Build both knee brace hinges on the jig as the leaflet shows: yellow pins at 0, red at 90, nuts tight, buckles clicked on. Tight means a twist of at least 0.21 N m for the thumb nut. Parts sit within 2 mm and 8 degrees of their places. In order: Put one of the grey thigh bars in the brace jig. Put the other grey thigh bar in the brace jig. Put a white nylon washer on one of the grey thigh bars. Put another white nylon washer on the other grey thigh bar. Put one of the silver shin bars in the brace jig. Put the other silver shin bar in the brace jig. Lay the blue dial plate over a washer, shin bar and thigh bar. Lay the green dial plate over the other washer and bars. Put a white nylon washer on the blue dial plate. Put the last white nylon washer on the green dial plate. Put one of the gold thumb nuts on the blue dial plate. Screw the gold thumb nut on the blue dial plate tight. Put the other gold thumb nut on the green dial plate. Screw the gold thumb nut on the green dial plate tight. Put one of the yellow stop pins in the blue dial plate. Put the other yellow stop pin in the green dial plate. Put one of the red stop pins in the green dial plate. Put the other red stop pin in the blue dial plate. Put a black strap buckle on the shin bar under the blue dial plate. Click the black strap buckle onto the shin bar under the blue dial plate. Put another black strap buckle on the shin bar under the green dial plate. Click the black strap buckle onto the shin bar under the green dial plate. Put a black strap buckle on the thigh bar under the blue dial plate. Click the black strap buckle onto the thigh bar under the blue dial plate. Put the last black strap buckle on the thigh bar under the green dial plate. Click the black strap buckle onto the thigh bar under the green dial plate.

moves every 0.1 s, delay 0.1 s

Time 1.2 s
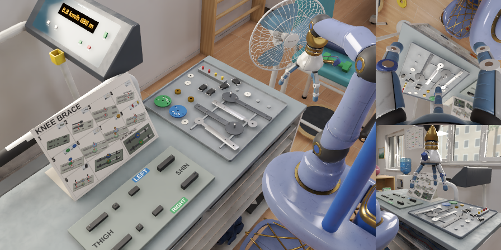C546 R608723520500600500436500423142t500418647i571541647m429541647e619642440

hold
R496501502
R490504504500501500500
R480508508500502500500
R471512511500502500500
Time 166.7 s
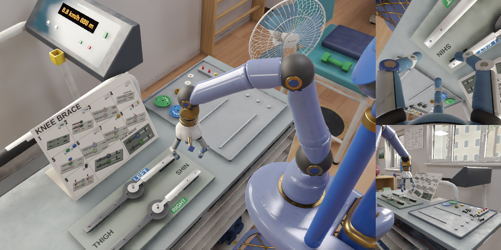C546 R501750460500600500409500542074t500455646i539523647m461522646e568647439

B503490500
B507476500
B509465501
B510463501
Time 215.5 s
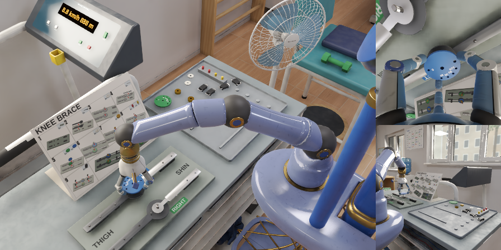C546 R455767436500600501404500528072t500465646i542525647m459525646e533684441

hold
R500500500
hold
Rt500504499
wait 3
R500500501
hold
hold
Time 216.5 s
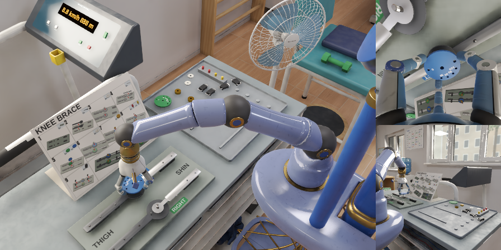C546 R455767436500600501404500528072t500464647i542525647m459525646e533685441

hold
R500501501
hold
R500500501
hold
hold
R500500500
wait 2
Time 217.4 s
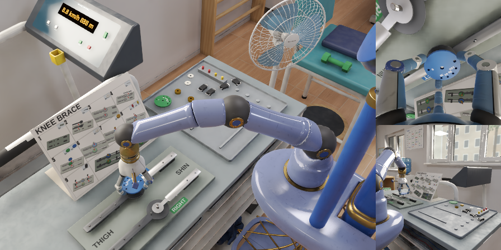C546 R455768436500600501404500528072t500464647i542525647m459525646e533685441

hold
R500500500
R500501500
R500502500
R500502500
R500502500
R501502500
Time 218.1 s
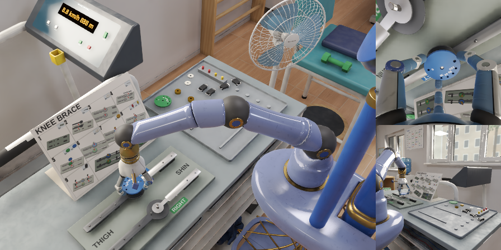C546 R455768436501600501404500528072t500464647i542525647m459525646e533685441

R501502500
R500502500
R500503500
R500503500
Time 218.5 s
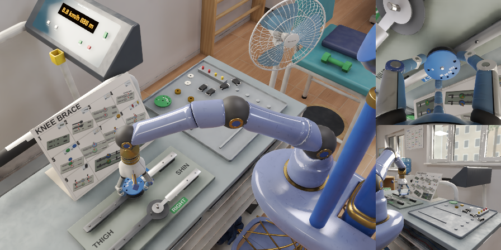C546 R455769436500600501404500528072t500464647i542525647m459525646e533686441

R500499500
hold
hold
R500500500
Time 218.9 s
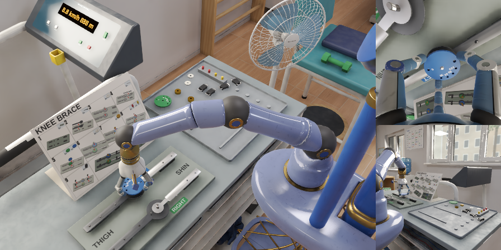C546 R455769436500600501404500528072t500464647i541525647m459525646e533686441

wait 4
R501500500
hold
R501500500
R501501500
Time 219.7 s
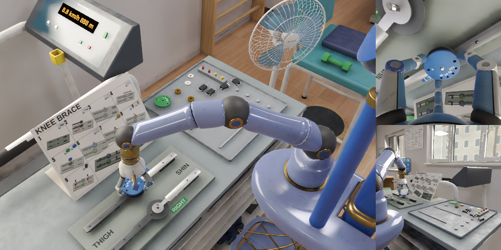C546 R455770436500600501404500528072t500464647i542525647m459525646e533686441

R500502500
R500502500
R500502500
hold
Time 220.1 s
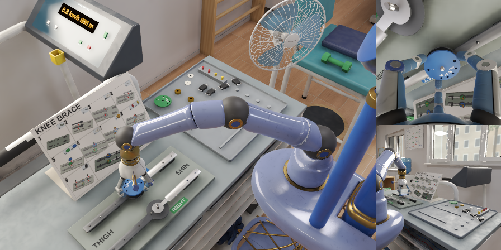C546 R455771436500600501404500528072t500464647i542525647m459525646e532686441

R500501500
R500501500
R501501500
R501501500
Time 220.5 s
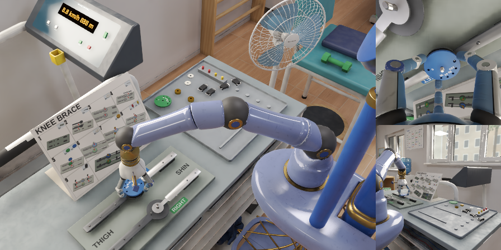C546 R455771436500600501404500528072t500464647i542525647m459525646e532686441

R500501500
R500501501
R500501501
hold
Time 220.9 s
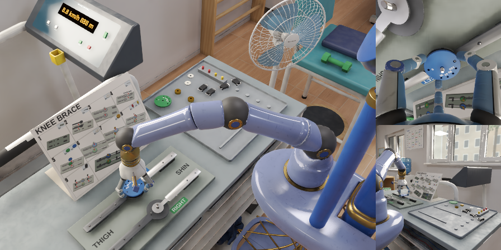C546 R455772436500600501404500528072t500464647i542525647m459525646e532686441

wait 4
R500501500t500502499i494498499m506498499
Rt500501500i499500500m501500500
Rt500499500i501500500m499500500
Rt500498500i501501500m499501500
Rt500498500i502501500m498501500
Rt500497500i502502500
Rt500490500i506504500m494503500
Rt500486500i506503500m494503500
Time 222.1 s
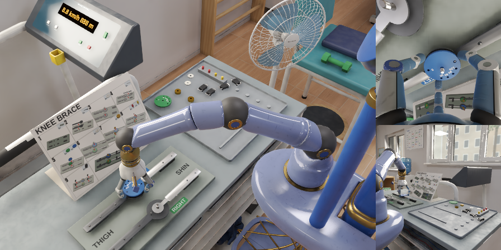C546 R455772436500600501404500528077t500462647i544526647m456526646e532687441

Ri504501500m496502500
Ri500499500m500499500
Ri498498500m502498500
Ri496498500m503498500
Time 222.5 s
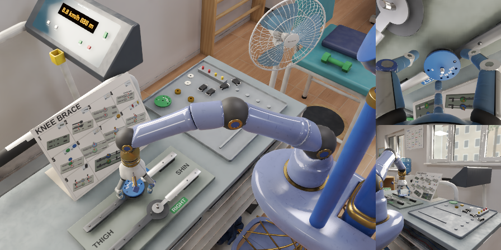C546 R455772436500600501404500528093t500448647i549528647m452528647e532687441

hold
hold
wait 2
R500497500
R500493500t500499500i501500500
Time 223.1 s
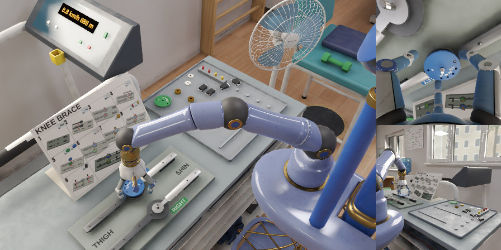C546 R455772436500600501404500528089t500448647i546526647m454526647e532687441

R501489501500501500500
R502486502m499501500
R503485506500501500500t500499500i501501500
R506485511500502500500
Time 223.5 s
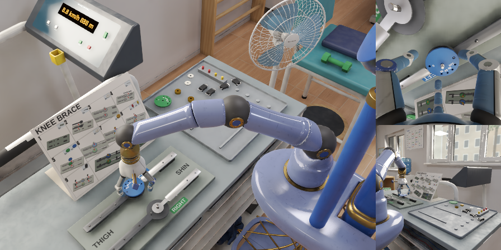C546 R455768436500600501404500529090t500447647i546526647m454526647e533685441

R512483519500504500500
R517483526500506500500
R519483529500507500500
R518484529500507500500
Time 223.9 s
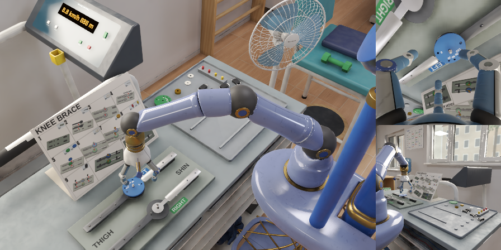C546 R460761444500600501406499534091t500446647i547527647m453527647e538676444

R515487523499505500500
R511492516499504499500
R505496508
R501499503
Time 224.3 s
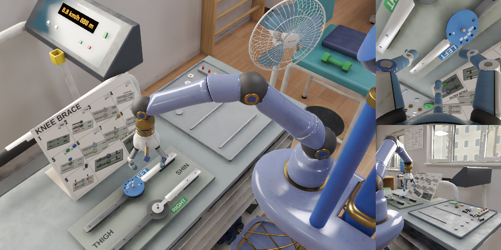C546 R466756454499600500409500542091t500446647i547527647m453527647e544669449

hold
hold
hold
B502500500
B506500500
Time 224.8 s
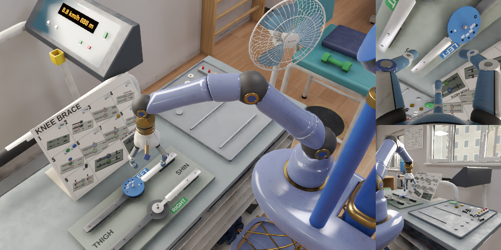C546 R467755455500600500409500542091t500446647i547527647m453527647e544669449

B508500500
B505500500
hold
hold
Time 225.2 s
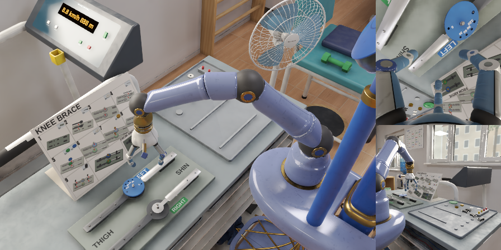C546 R465756457500600500409500542091t500446647i547527647m453527647e542669451

hold
hold
hold
R504500506500501500500
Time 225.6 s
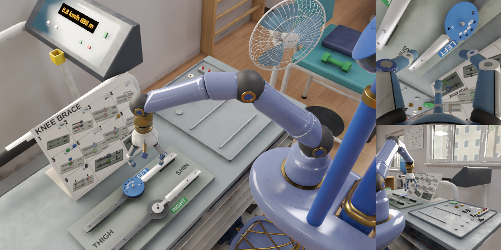C546 R465755457500600500409500542091t500446647i547527647m453527647e542669451

R508500513
R513501522500502500500
R516501530500503500500
R518501535500504500500
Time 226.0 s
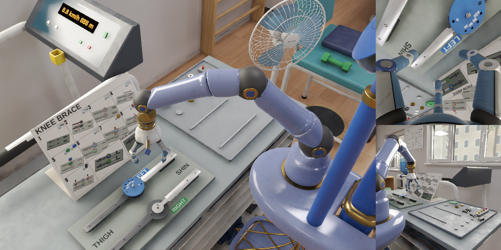C546 R468756462500600500410500544091t500446647i547527647m453527647e544667453

R519501537500504500500
R520501538500503500500
R521502539500503500500
R521502538500504500500
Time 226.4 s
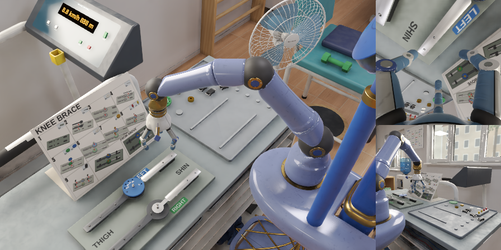C546 R476757478500600500413500549091t500446647i547527647m453527647e549663459

R521502538500504499500
R520502537501504499500
R519502537501504500500
R515503538500504500500
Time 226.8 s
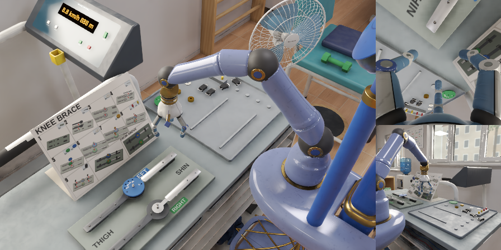C546 R485758495500600500416500554091t500446647i547527647m453527647e553661465

R510504540500503500500
R501505541501503501500
R495505541501503501500
R491507541501503501500
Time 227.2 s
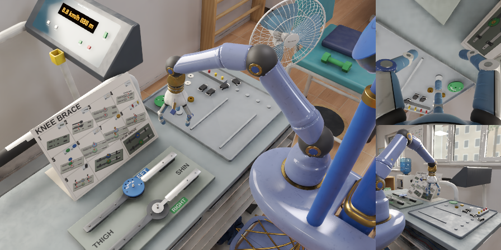C546 R489759512499600500419499558091t500446647i547527647m453527647e553663473

R490508541
R490509540501502501500
R490510541502503502500
R490509540
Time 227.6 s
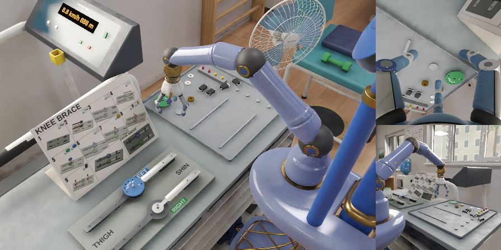C546 R485763530499600501421498561091t500446647i547527647m453527647e547673483

R491508537501502501500t500499500m499500500
R492508532501502501500
R492509526
R493508517501501501500
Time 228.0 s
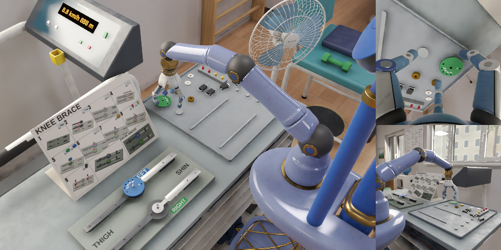C546 R481766546498600502423497564092t500446647i547527647m453527647e543687493

R494508512
R494508509
R495509508
R495508508
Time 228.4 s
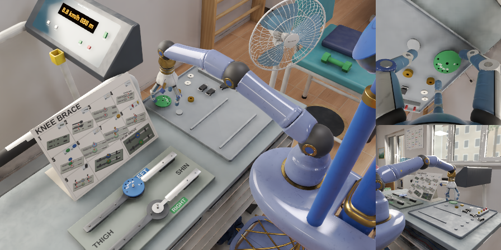C546 R478770552497600502423496564092t500446647i547527647m453527647e541698498

R496507507
R496506505
R497504503
R499502502
